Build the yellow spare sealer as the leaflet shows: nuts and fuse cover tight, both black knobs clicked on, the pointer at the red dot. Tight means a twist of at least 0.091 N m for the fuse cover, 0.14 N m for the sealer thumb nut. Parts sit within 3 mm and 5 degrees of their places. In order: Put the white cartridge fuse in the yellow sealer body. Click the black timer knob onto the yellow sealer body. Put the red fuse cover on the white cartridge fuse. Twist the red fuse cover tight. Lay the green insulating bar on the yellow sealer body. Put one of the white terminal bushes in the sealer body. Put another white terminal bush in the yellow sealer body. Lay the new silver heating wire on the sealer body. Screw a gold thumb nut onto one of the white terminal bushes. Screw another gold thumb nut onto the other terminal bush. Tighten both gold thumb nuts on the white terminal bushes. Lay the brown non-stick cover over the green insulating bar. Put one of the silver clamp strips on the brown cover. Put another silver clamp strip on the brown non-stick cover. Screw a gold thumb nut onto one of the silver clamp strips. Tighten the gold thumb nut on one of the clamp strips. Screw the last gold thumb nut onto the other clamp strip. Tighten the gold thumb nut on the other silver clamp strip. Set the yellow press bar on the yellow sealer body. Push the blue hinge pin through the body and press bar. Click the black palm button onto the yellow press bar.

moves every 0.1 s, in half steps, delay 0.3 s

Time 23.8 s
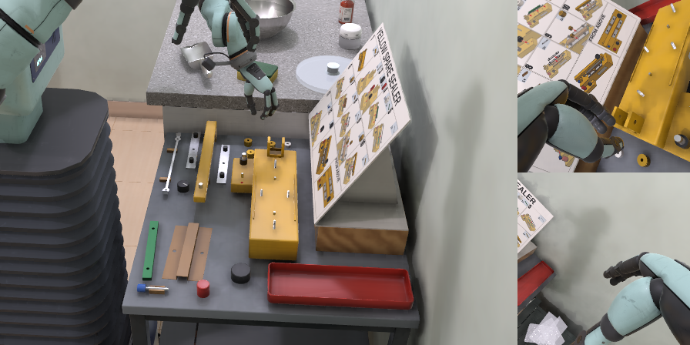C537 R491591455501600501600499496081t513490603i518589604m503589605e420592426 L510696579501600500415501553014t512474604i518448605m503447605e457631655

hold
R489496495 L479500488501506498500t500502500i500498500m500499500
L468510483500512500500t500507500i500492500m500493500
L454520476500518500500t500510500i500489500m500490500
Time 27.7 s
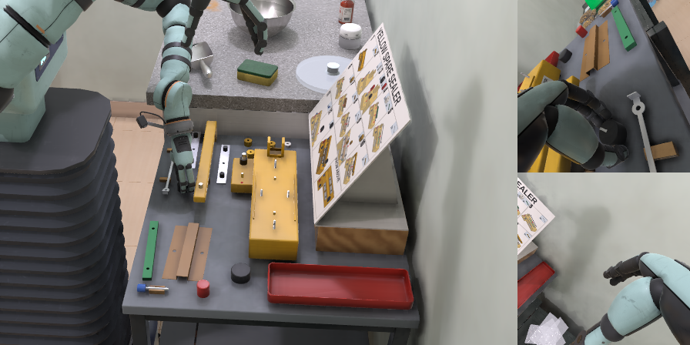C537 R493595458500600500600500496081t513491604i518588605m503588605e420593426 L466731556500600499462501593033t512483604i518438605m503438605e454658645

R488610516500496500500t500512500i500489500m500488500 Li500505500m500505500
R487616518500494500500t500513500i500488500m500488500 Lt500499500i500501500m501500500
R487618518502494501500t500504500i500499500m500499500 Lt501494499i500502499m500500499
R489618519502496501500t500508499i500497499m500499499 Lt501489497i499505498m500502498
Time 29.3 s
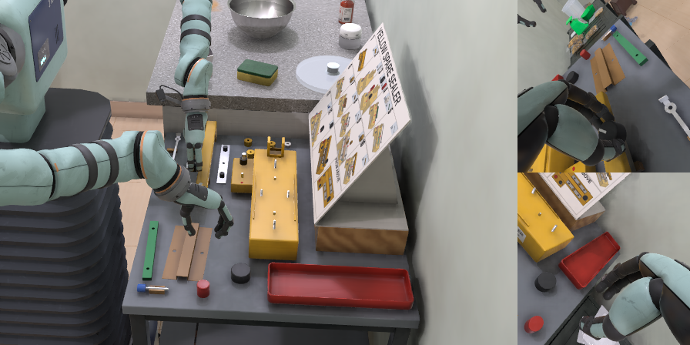C537 R485693471499600500600501510033t513517604i518562605m504563605e413623418 L474716556499600500487500599021t513477604i518444605m503444605e464637643

R492576512500498500500 L548496507499546502500
R492568512498496499500 L551496509498548499500
R495550506 L554498508498546499500
R496532503 L548498507500544500500
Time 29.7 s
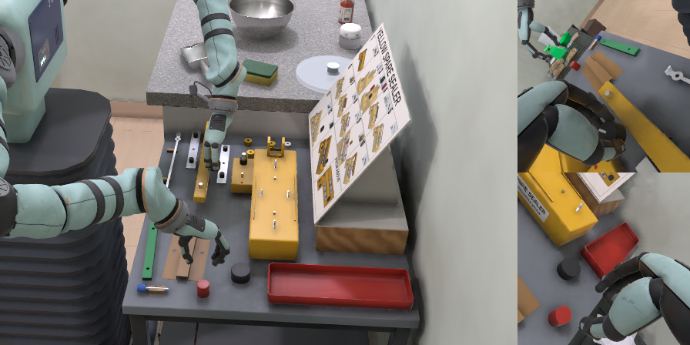C537 R484713474499600500599501512033t513517604i518562605m504562605e416636420 L486716558500600501517499599021t513477604i518445605m503444605e468632637

R497516501 L537498506500536500500
L527502504501528498500
L516508503501516498500t499489497m501505498
L507514503e497524479
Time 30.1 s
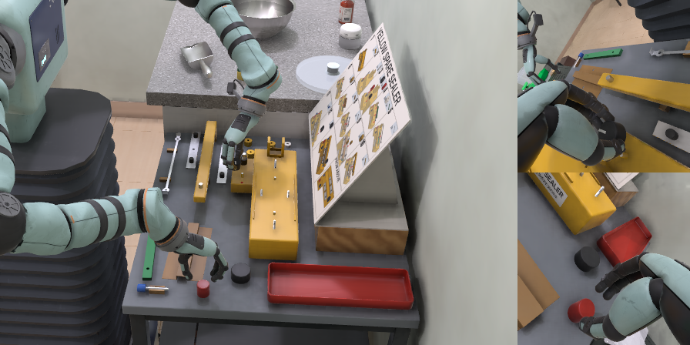C537 R483723475499600499599501514033t513517604i518562605m504562605e416645422 L497716559500600499549501587020t513477604i518445605m503444605e468642629

L501512503
L498504504501500498500
hold
hold
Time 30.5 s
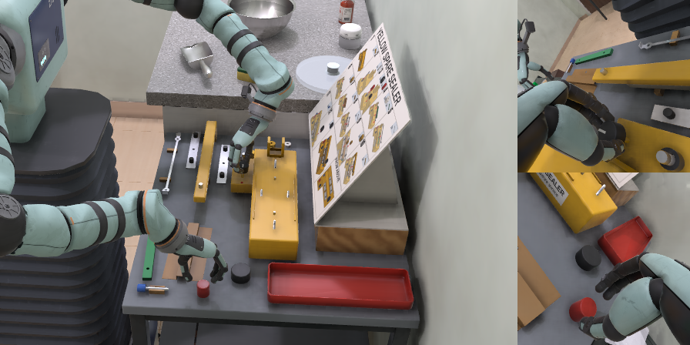C537 R483723475499600499599501514033t513517604i518562605m504562605e416646422 L501719559499600499558501582021t512477604i518445605m503444605e468646623

hold
hold
Lt502489497
R498494504
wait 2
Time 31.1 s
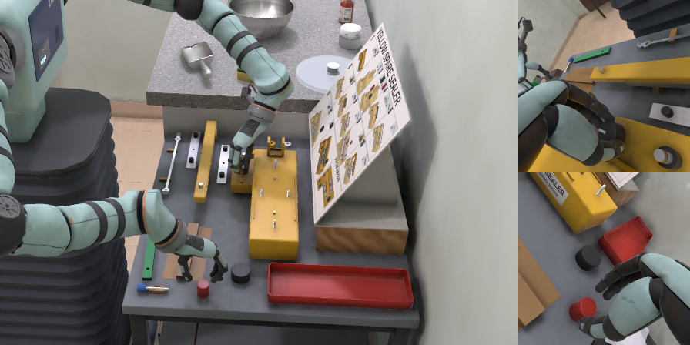C537 R483723475499600499599501514033t513517604i518562605m504562605e416646422 L501719559500600500558500582021t512477604i518445605m503443605e468647622

hold
L497498501501500498500
L497498501503502495500
L496498503504502491500
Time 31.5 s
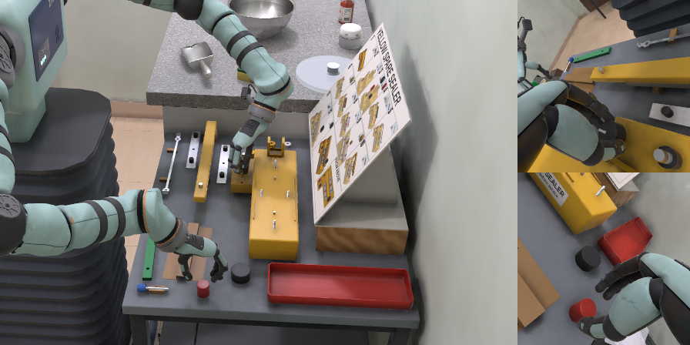C537 R483723475499600499599501514033t513517604i518562605m504562605e416646422 L501719559500600500558500582021t513478604i518445605m503444605e468647622

L495500502504502491500
L495502502
L497504501501500498500
L497506501
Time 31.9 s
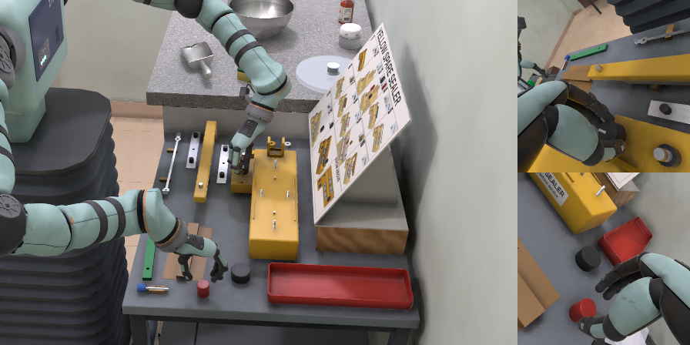C537 R483723475499600499599501514033t513517604i518562605m504562605e416646422 L501720559505600502558495581021t513478604i518445605m503444605e468646623

L499508502
L499508502
L497506501
L497504501
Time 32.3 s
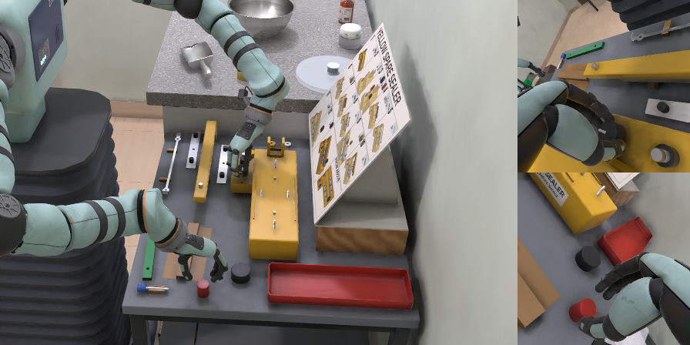C537 R483723475499600499599501514033t513517604i518562605m504562605e416646422 L501721559506600503559494581020t513478604i518445605m503444605e468646623

L497506501
L499506502
L499506502
R499496502 L499506502
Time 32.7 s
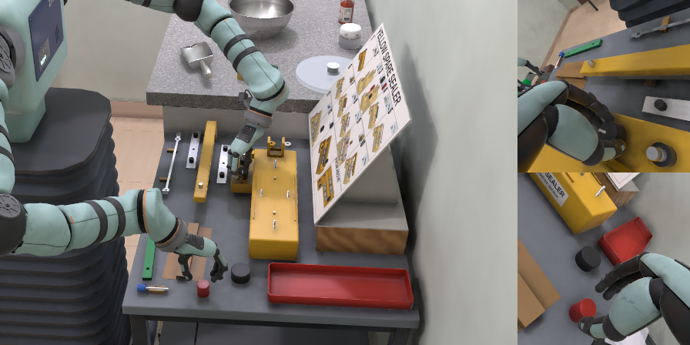C537 R483723475499600499599501514033t513517604i518562605m504562605e416646422 L501723559506600503559494581021t513478604i518445605m503444605e468648622

R499496502
hold
L499502502t499488497i499505499
Lt499490497m500503499
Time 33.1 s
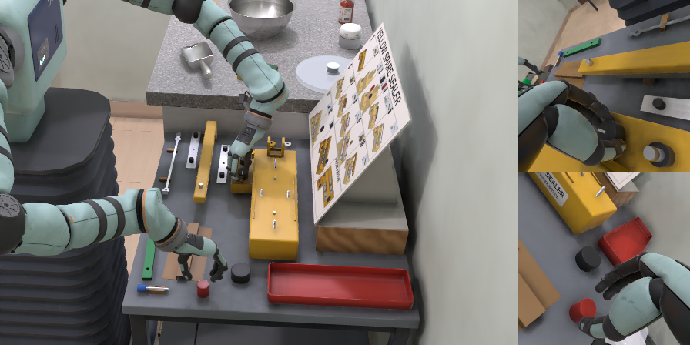C537 R483723475500600499599501514033t513517604i518562605m504562605e416646422 L501724559506600503559494581020t513478604i518446605m503445604e468649622

R500502500 L499500502t500495499i500502500m500501500
R500510500503500499500 L498498499t501500500i501500500m500499500
R500516500 Lt500501500i500499500
R500520500 Lt500501500i500498500m500498500
R499518502 Lt500502500i500498500m500498500
R497512501 Lt500503500i500497500m500497500
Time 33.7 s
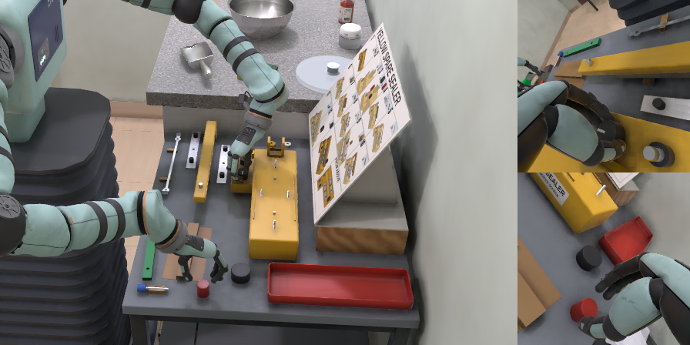C537 R483724475500600500599500514033t513517604i518562605m504562605e416647422 L501724559506600503559494581022t513479604i519445605m503444604e468649622

R497504501 Li500497500
Li500497500
L499488502
L499476502i499500500
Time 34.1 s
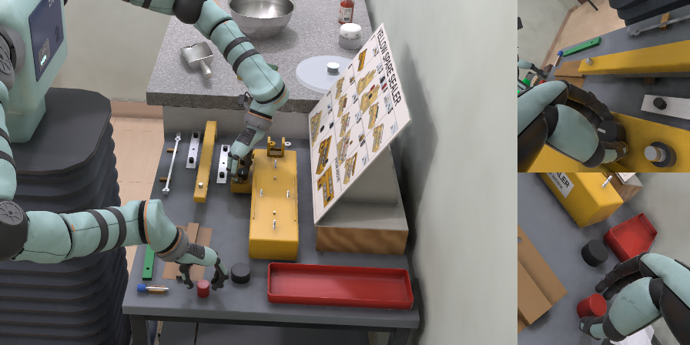C537 R483729475500600501599500514033t513517604i518562605m504562605e415650423 L501724559506600503559494581026t514481604i519443605m503442604e468649622

L497472501i500499500m500499500
L497474501t499500500i500499500
L498482504i500498500m500498501
hold
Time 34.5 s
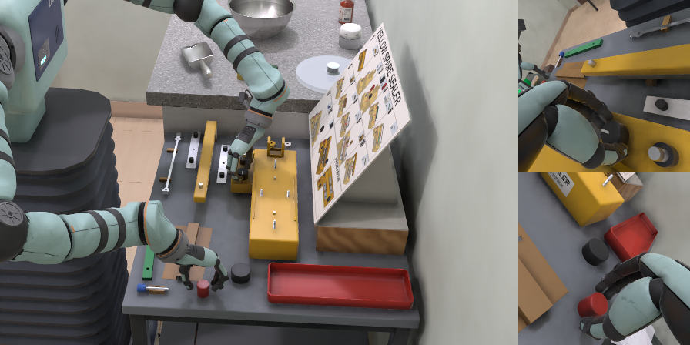C537 R483729475500600501599500514033t513517604i518562605m504562605e415650423 L501722559506600503559494581030t513483604i518440605m503440604e468647622

L497496501
hold
Rt500501500i500499500m500499500 Lt500501500
Rt500505500i500495500m500495500 L496492509500496500500
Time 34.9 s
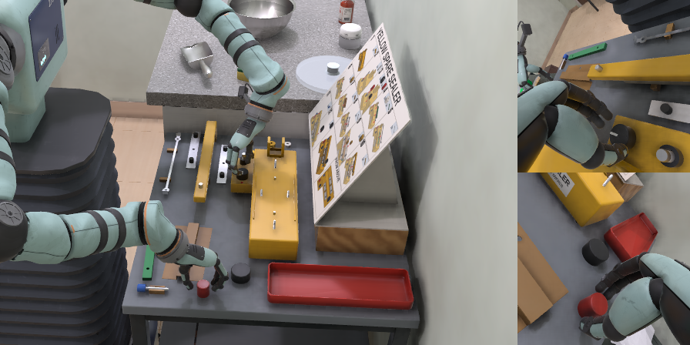C537 R483729475500600501599500514033t513517604i518562605m504562605e415650423 L501719559506600503559494581032t513483604i518438605m503438605e468645624

L490484522500490500500
Rt500504500i500495500m500495500 L483472541497482501500
Rt500504500i500495500m500495500 L476462555496474503500e483464578
Rt500504500i500495500m500495500 L467452571498466504500
Rt500504500i500495500m500495500 L461444583498460504500
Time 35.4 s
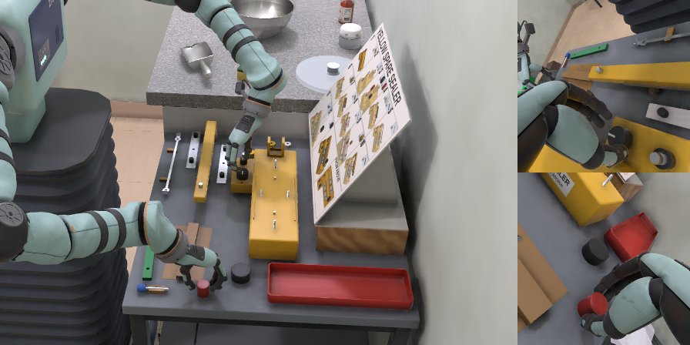C537 R483729475500600501599500514025t513521604i518558605m504558605e415650423 L499717562506600503554494584032t513483604i518438605m503438605e468644627

Rt500499500i500500499m500497500 L459438591496458505500
Rt500504499i500497499m500499499 L460438594496456505500
Rt501509498i500495499m500499499 L463440589496458505500
Rt501513496i500493498m500498498 L465444579497462505500e427446570
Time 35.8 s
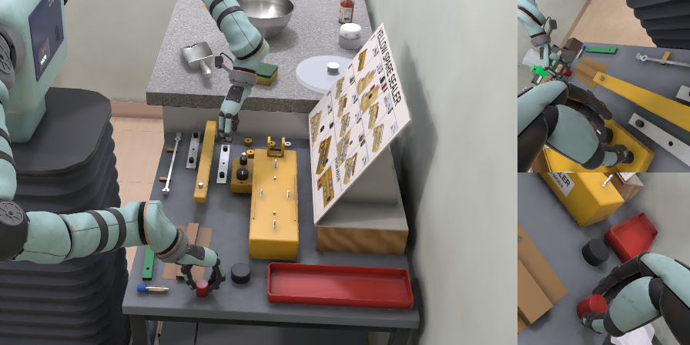C537 R483729475500600501599500514020t513522605i518554606m503554606e415650423 L493706578504600503530496595032t513484604i518438605m503438605e462634648

R499490506500498500500t501512497 L471454566498468504500e436450552
R502480514500494500500i499492498m500496499 L476462555498474504500
R505478536500484500500 L483472541498480504500
R510482567498472499500 L487480527499488502500
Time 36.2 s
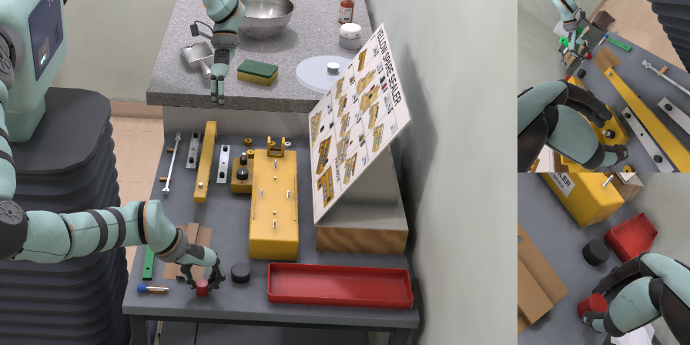C537 R483729475500600501599500514018t513524604i518554605m503554605e415650423 L485694596502600501500499600032t513484604i518438605m503438605e446622668

R516484594498462499500 L493488514499494502500
R517482610500456500500e570506540
R520478618502452501500
R519478619500450500500
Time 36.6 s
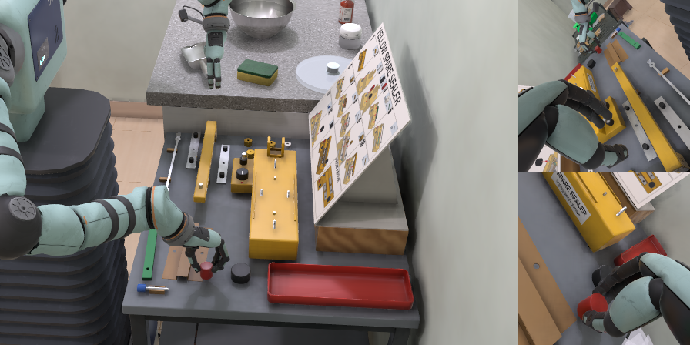C537 R485725486500600500596500529018t513523604i518554606m503553605e420650425 L482689604500600500487500599032t513484604i518438605m503438605e435615674

R519478619500450500500
R518478621500452500500
R519480619500452500500
R519480619502450501500
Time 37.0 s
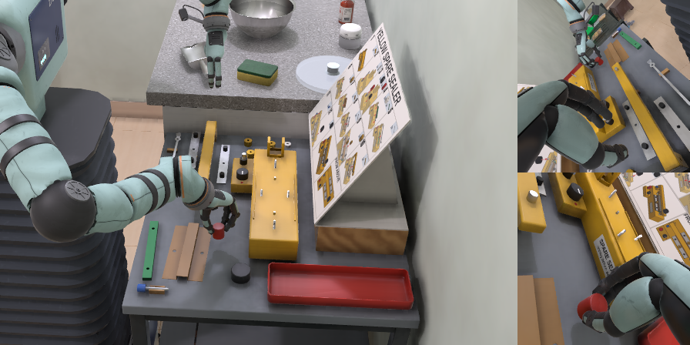C537 R490721512500600499579500562018t513523604i518554606m503553605e436651435 L482689604500600500486500599032t513484604i518438605m503438605e435615675

R520478618503450499500
R521478616501452498500
R518478612501454498500
R517478605501456498500
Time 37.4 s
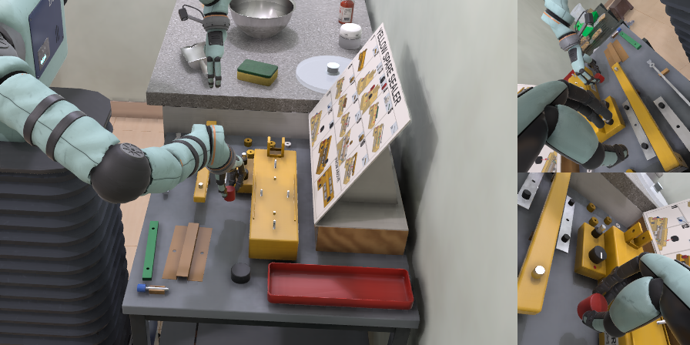C537 R495718539500600500550501586018t513523604i518554606m503553605e454647453 L482689604500600500486500599032t513484604i518438605m503438605e435615675

R513482590500462500500
R510486573500470500500
R505492551503478499500
R501502527503488499500
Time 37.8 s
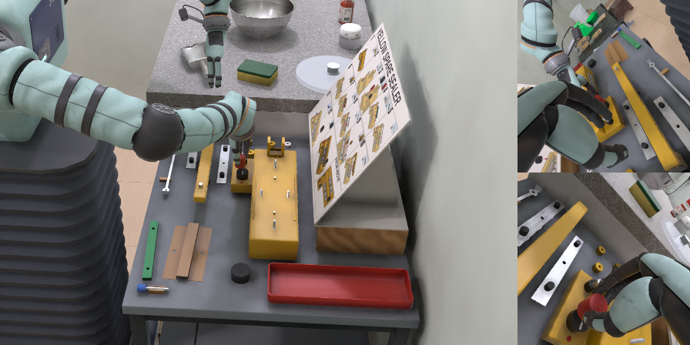C537 R500714563500600499518501598018t513523604i518554606m503553605e464644477 L482689604500600500486500599032t513484604i518438605m503438605e435615675

R499504511501494498500
hold
hold
hold
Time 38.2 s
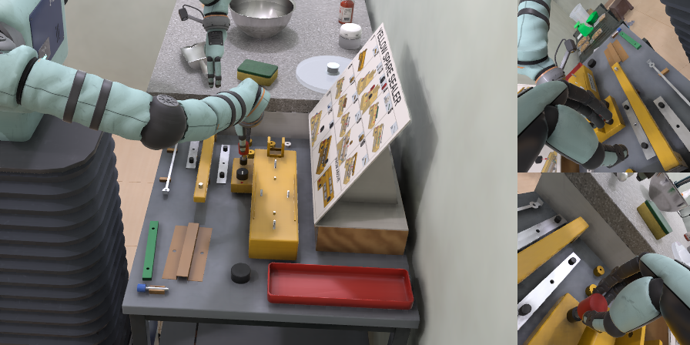C537 R501714573500600500504500600018t513523604i518554606m503553605e464648491 L482689604500600500486500599032t513484604i518438605m503438605e435615675

hold
R497498496
R496498494 L497496496
hold
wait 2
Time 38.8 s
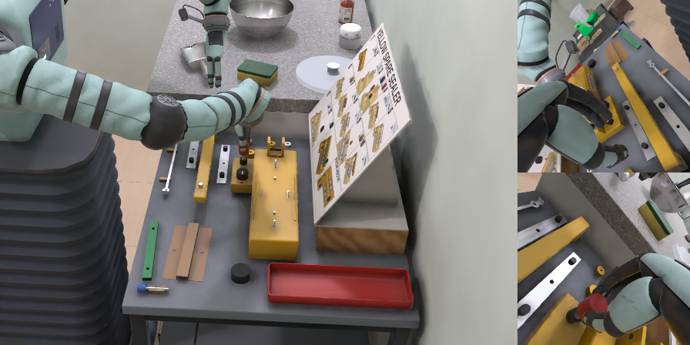C537 R501714573501600500503500600018t513523604i518554606m503553605e464648492 L482689604500600500486500599032t513484604i518438605m503438605e435615675

L496498498
R499498497
R499500497
R496504498
R496506498
R499506497
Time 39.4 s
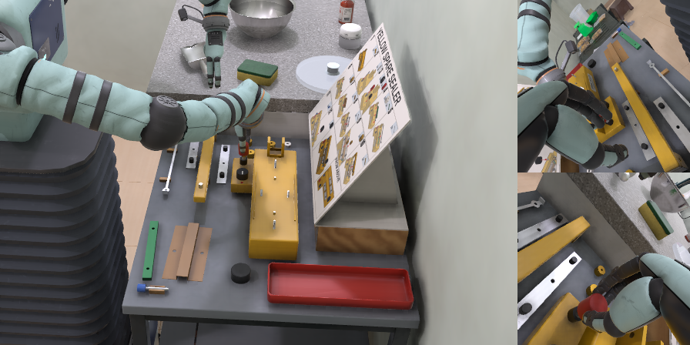C537 R501714573501600500503500600018t513523604i518554606m503553605e464648491 L482689604500600500486500599032t513484604i518438605m503438605e435615675

R498506499
R496508498
R496508498t500511497i500491497
R496506498
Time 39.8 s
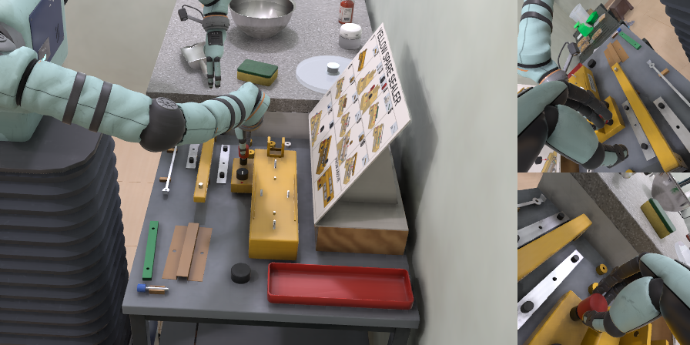C537 R501716572501600500503500600018t513523604i518554606m503553605e464650492 L482689604500600500486500599032t513484604i518438605m503438605e435615675

R496504498
hold
R496496498
hold
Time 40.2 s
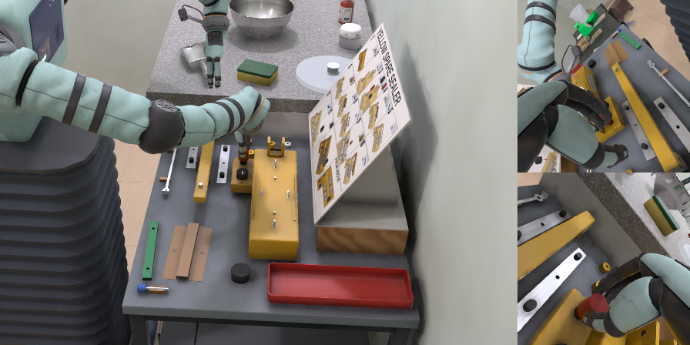C537 R501718573501600500503500600017t512523604i518554605m503553605e463651492 L482689604500600500486500599032t513484604i518438605m503438605e435615675

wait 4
R498496499t502509498i499493498m500497499
Rt501504499i500497499m500499499
Rt499500500i500501500m500501500
Rt500499500
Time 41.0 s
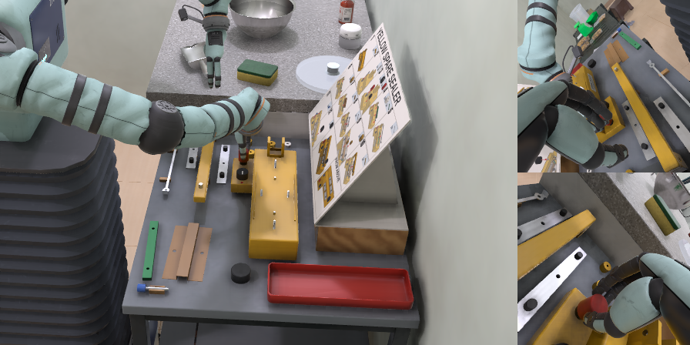C537 R501719573501600500503500600018t512523604i518553605m503553605e463651492 L482689604500600500486500599032t513484604i518438605m503438605e435615675

Rt500499500i500502500m500502500
Rt500498500i500502500m500503500
Rt500497500i500504500m500504500
Rt500497500i500503500
Rt500499500i500503500m500503500
Rt501500500
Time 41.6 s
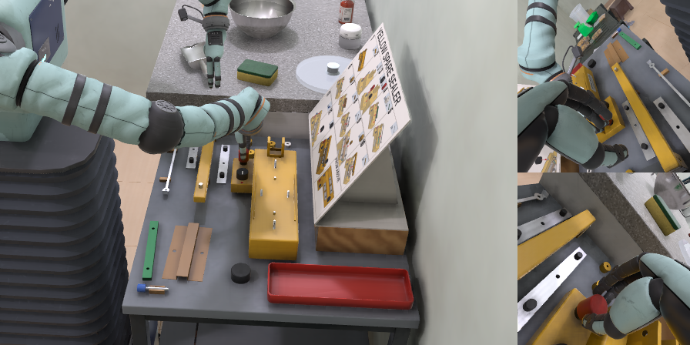C537 R501719573501600500503500600022t512521604i518556605m503555605e463651493 L482689604500600500486500599032t513484604i518438605m503438605e435615675

hold
R479498497
R461500495
R476496484
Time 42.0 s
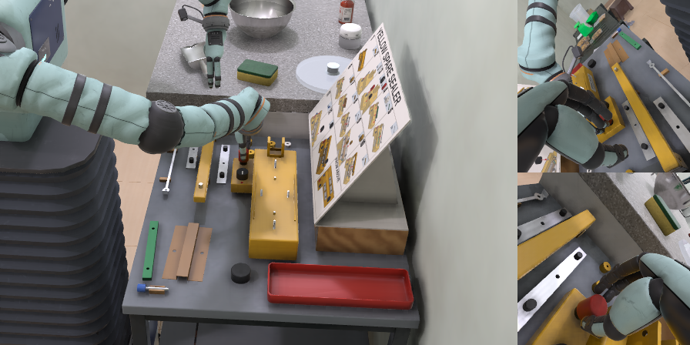C537 R501719573501600500503500600028t512519604i518559605m503559605e463651493 L482689604500600500486500599032t513484604i518438605m503438605e435615675

R510490474
R536484479
R552482493m500496499
R541486511i499498500m500492498
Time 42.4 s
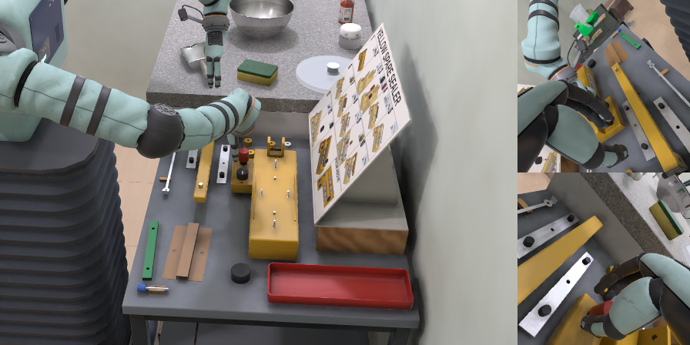C537 R497719571501600500503500600029t512519604i518560605m503561606e463651489 L481689604500600500486500599032t513484604i518438605m503438605e435615675

R517492526500502500500i498494499
R481500526m500499500
R453508515
R448512498m500501500
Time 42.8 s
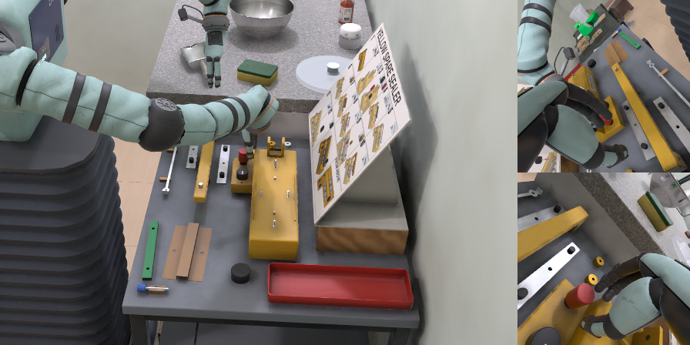C537 R506716572500600500503500600029t512519604i518561606m503560605e463651493 L482689604500600500486500599032t513484604i518438605m503438605e435615675

R455512483e501498470
R484502473t502503500i500501500
R516490470
R538484480
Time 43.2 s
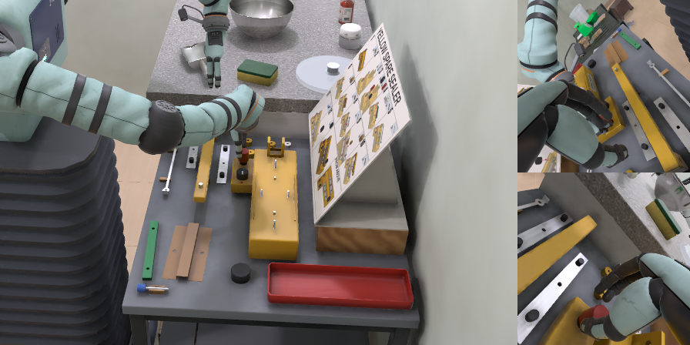C537 R498719574501600500504500600029t512517605i517559605m503559605e463651492 L481689604500600500486500599032t513484604i518438605m503438605e435615675

R553482492m500496499
R540484508i500498500m500492498
R514492527i499494500m500497500
R480502528i500498500
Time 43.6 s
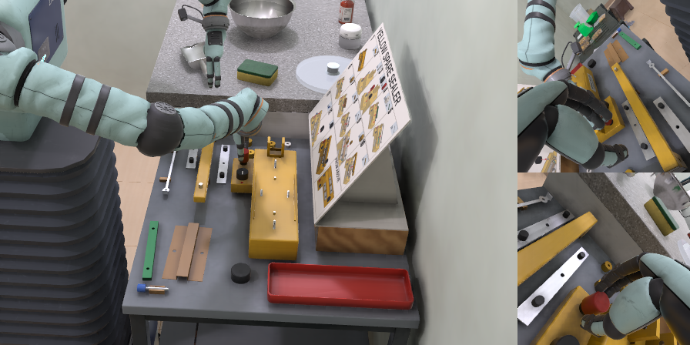C537 R502717570500600500504500600033t513519605i518565606m503564606e463650489 L481689604500600500486500599032t513484604i518438605m503438605e435615675

R453510515m500501500
R449510496
R454512485
R483502474
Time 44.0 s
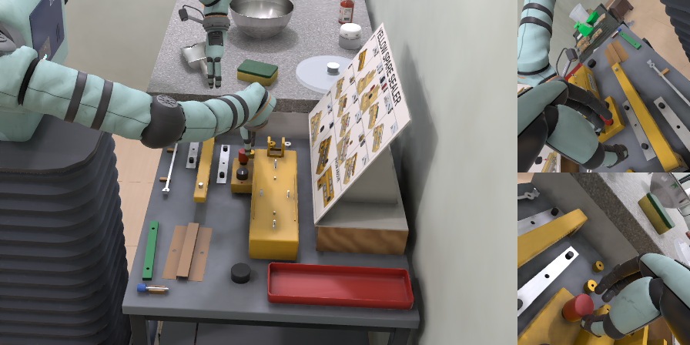C537 R503717574500600500504500600029t511518605i518559605m503559605e463651496 L482689604499600500487500599032t513484604i518438605m503438605e435615675

R517492468
R539486479
R553482492
R541484511m500492499
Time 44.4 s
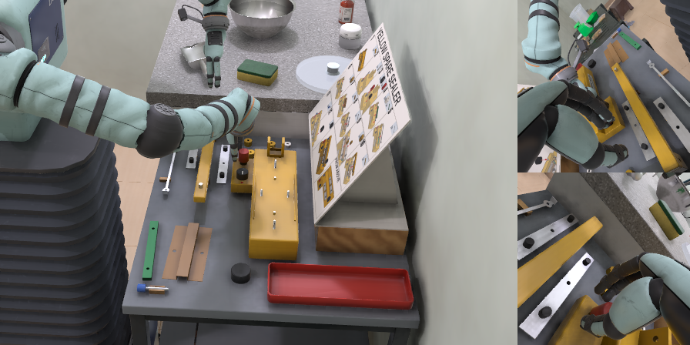C537 R497719571501600500504500600029t513519605i518559605m503560605e463651489 L481689604500600500486500599032t513484604i518438605m503438605e435615675

R516492527i499494499m500497500e502492547
R481500526
R454508514i500499500
R449510496i500501500
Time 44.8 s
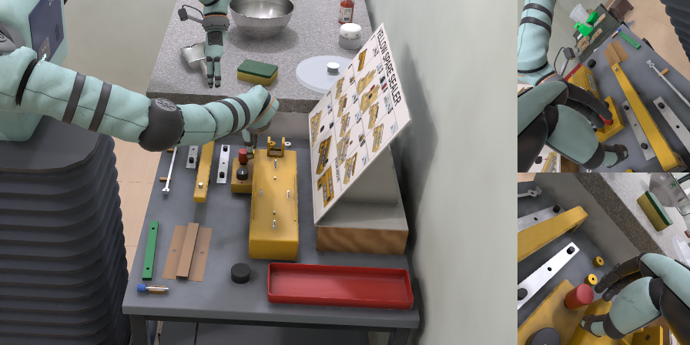C537 R506716572500600500504500600028t513519605i518560605m504559605e463651494 L482689604500600500486500599032t513484604i518438605m503438605e435615675

R453510482i500501500
R481502474
R516492470
R539484479
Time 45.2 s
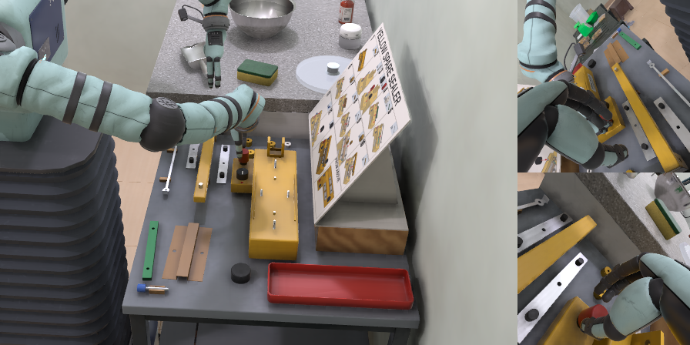C537 R498718574501600500504500600029t512518605i518559605m504559605e464650492 L481689604500600500486500599032t513484604i518438605m503438605e435615675

R553482492
R540486510m499492498
R513494528i499496500m500497499
R482502529m500500499
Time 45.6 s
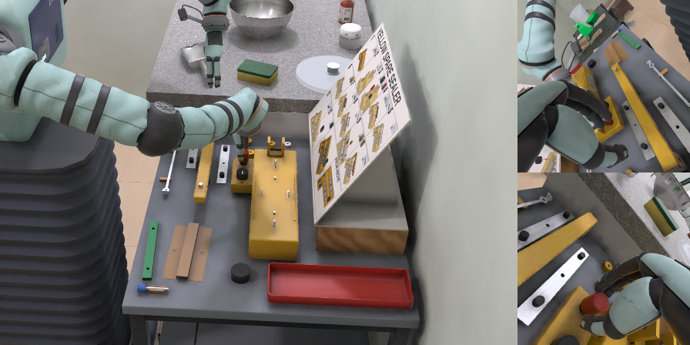C537 R502717570500600500504500600032t513519605i518563606m504564607e464650489 L481689604500600500486500599032t513484604i518438605m503438605e435615675

R455508516m500501500
R449510496e504496473
R452512484
R483504474t503503500i500501500
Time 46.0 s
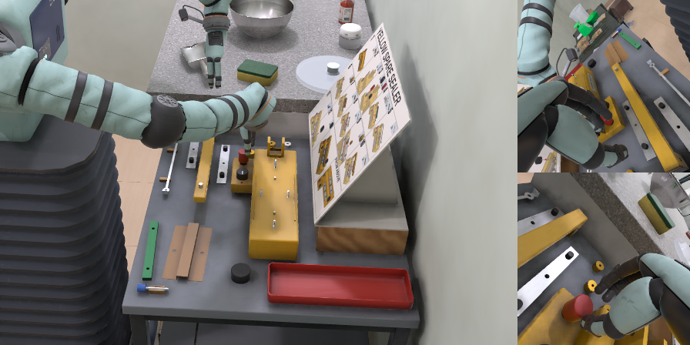C537 R503717575500600500504500600028t511518605i517559605m503559605e463651496 L482689604499600500487500599032t513484604i518438605m503438605e435615675

R517492468t501501500
R539484479
R553482492
R540484510m500492499
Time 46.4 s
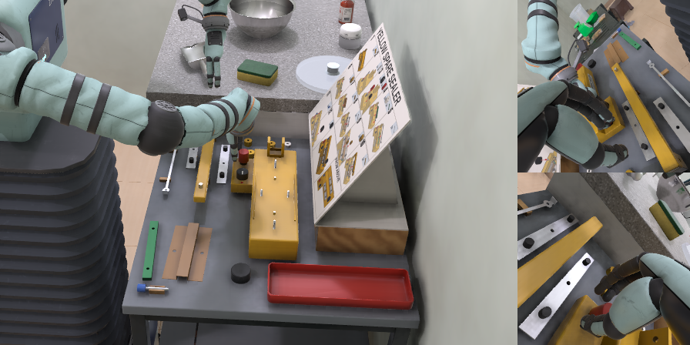C537 R497719571501600500504500600028t513519605i517559606m503560605e464650489 L481689604500600500486500599032t513484604i518438605m503438605e435615675

R513492528i500496499m500497499
R480502528m500499500
R454508514m500501500
R449510496
